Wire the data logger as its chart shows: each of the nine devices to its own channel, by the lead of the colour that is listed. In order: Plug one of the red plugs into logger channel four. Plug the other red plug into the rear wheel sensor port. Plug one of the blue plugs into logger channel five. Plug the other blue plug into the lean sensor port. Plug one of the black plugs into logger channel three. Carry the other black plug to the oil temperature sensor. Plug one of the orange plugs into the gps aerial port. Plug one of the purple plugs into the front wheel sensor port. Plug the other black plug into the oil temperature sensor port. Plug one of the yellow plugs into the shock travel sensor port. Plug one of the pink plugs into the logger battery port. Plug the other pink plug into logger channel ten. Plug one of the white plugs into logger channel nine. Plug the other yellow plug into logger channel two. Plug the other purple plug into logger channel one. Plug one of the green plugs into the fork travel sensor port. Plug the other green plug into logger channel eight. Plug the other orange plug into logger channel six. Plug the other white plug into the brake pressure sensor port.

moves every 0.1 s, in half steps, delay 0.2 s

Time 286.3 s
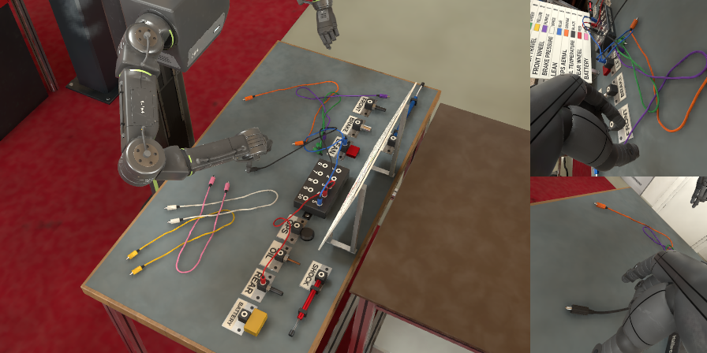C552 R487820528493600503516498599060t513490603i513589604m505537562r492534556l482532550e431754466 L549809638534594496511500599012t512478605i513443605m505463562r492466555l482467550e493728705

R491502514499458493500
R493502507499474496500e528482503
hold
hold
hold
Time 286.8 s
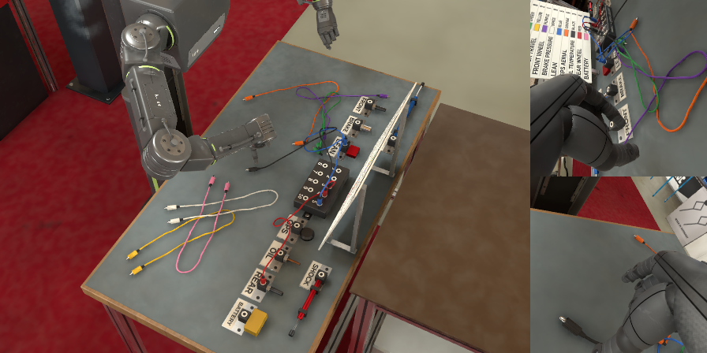C552 R486820533499600500480500598060t513490603i513589604m505537562r492534556l482532550e441749467 L549809638534594496511500599012t512478605i513443605m505463562r492466555l482467550e493728705

R497502500500500500500
hold
hold
hold
R497502497
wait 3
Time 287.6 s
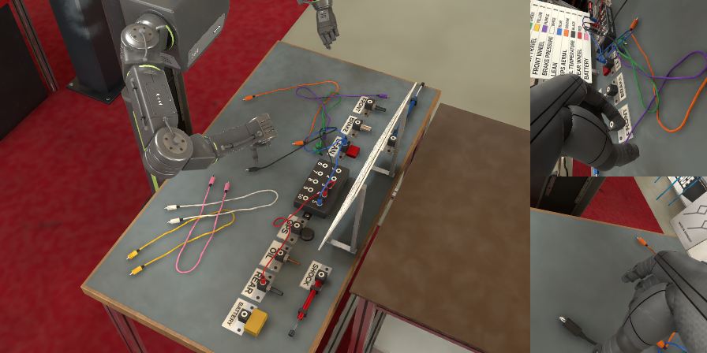C552 R486820533499600500480500598060t513490603i513589604m505537562r492534556l482532550e441749467 L549809638534594496511500599012t512478605i513443605m505463562r492466555l482467550e493728705

R499508499t500507501i500497501 Le504490499
R499514499t500513501i500492501
R497526497t500515501i500488502
R496536499t500512500i500486501
R496542499t500512500i500487500
R497544500t500514500i500489500
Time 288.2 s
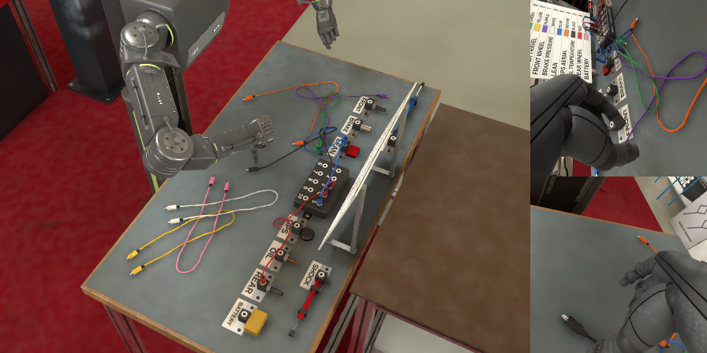C552 R486823533499600500480500598042t513503605i513579605m505537562r492534556l482532550e441750468 L549809638534594496511500599012t512478605i513443605m505463562r492466555l482467550e494727705

R497546500t500514500i500490500
R497544500i500488500
R497544500500502500500t500500499i500497500
R499544499t500504499i500493499m500500498r500500498l500501499
R500542500t500502500i500496500m500501500r500500499l501500500e510514510
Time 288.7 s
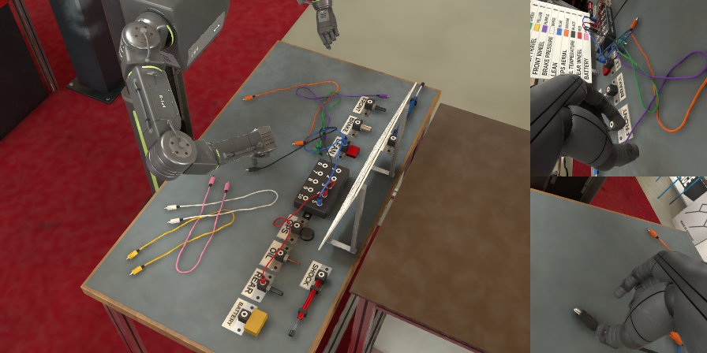C552 R486832533499600500480500598016t513521605i513561606m505536562r492534556l482532550e442755470 L549809638534594496511500599012t512478605i513443605m505463562r492466555l482467550e493727705

R503540500t500503500i500494499m500500499
R501536501t500499500i500499500m500500501r500500501l500500501
R499530501t500501500i500498500
R499522501t500505499i500495499m500500499r500500499l500501499
R499516501t500501500i500499500m500500501r499500500l501500500
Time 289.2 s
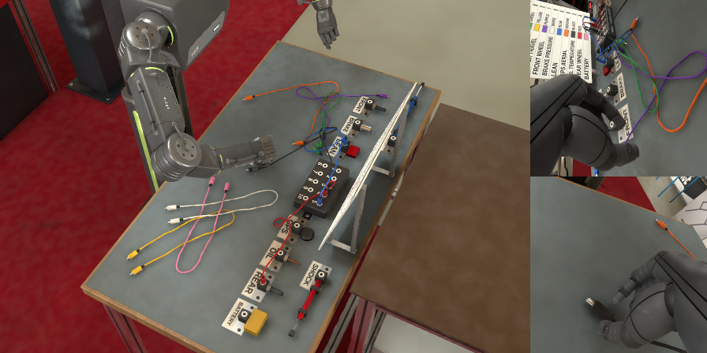C552 R486841533499600500481500598012t513522604i513556605m505537562r492534555l482533550e444759472 L549809638534594496511500599012t512478605i513443605m505463562r492466555l482467550e494727705

Rt500499500i500502500r500500501
Rt500497501m500500501r500500501l500500501
Rt500500501i500500501
Rt500503501i500498501
hold
Rt500505500i500496500
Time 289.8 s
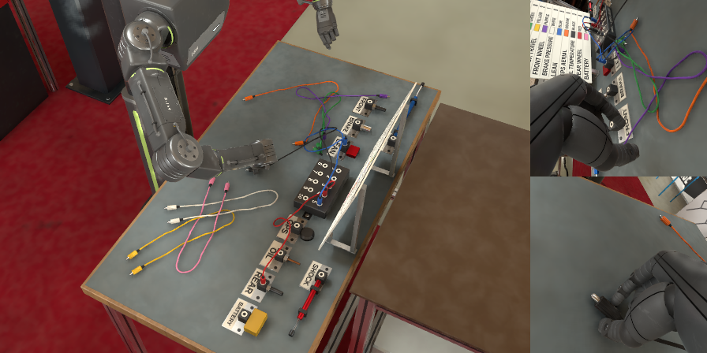C552 R486843533499600500481500598008t513524604i513554605m505537562r492534556l482533550e444760473 L549809638534594496511500599012t512478605i513443605m505463562r492466555l482467550e494727705

Rt500507500i500494500
Ri500494500
Rt500506500i501493500
Rt500505498i501494498r500500499
Rt500508497i501492497m500500497r500500498l500500498
R499508499497500508500r500500497
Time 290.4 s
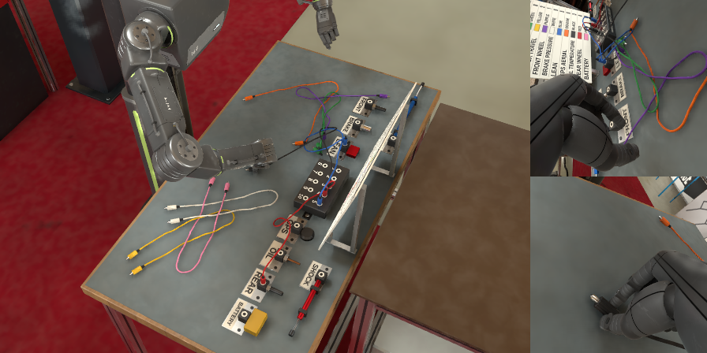C552 R486842534499600500481500598003t513528606i513551607m505537562r492534556l482533550e444760473 L549809639534594496511500599012t512478605i513443605m505463562r492466555l482467550e494727705

R501506499496500518500
R504508499493500527500t501506498m500500497r500500498l501500498
R504506499491500534500
R504506499490500538500m500500497r500500498l501500498
R506506500490500541500
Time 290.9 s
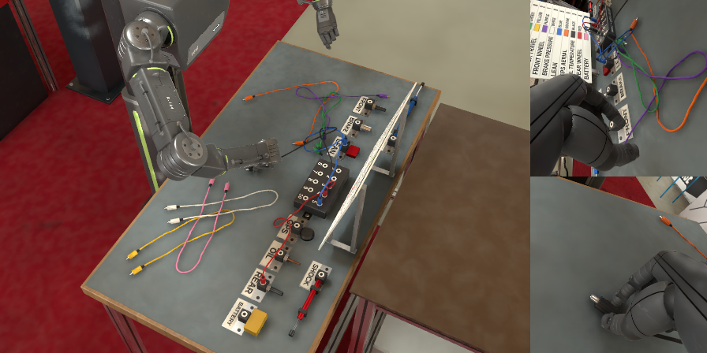C552 R487843534488599498481499598002t513529605i513551606m505537558r492534552l482533548e450761475 L549809638534594496511500599012t512478605i513443605m505463562r492466555l482467550e494727705

R506508500490500541500
R504508499491500540500
R501508499493500535500m500500499r500501499l500501499e547506538
R500508500493500530500
R499506499494500520500
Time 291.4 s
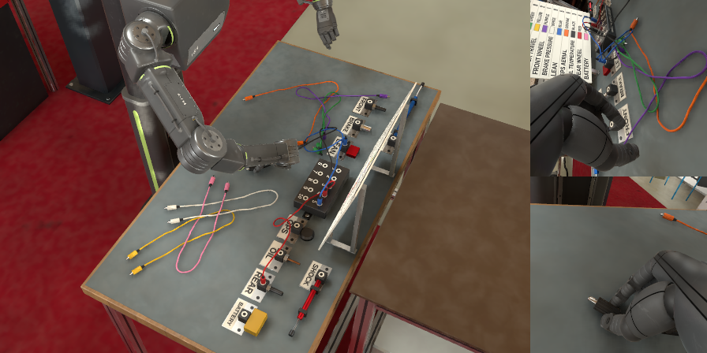C552 R487843534459591492481500598002t513529604i513550606m505537556r492534551l483533546e461763483 L549809639534594496511500599012t512478605i513443605m505463562r492466555l482467550e494727705

Re517496511
hold
hold
hold
R494496494
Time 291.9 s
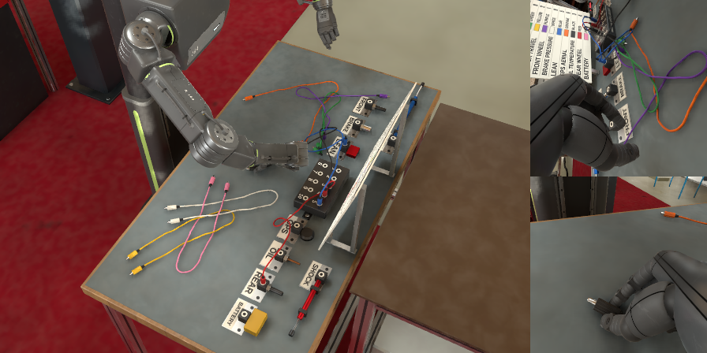C552 R487843534449585490481500598002t513529604i513550606m506537556r492534550l482534545e465763486 L549809639534594496511500599012t512478605i513443605m505463562r492466555l482467550e494726705

R493486487500502497500e497478483
R494470475501504493500
R494458463503508486500
R492452449504512476500
R490456439506518466500
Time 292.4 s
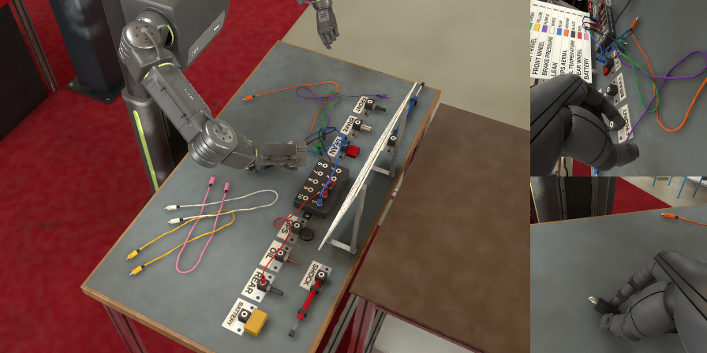C552 R487840531451587491482500598002t513529605i513550606m506537556r492534550l482534545e462759482 L549809638534594496511500599012t512478605i513443605m505463562r492466555l482467550e494726705

R490464436504520462500
R493472436503520460500e407458443
R493478436503520460500
R493482436501520459500
R492484438500522460500
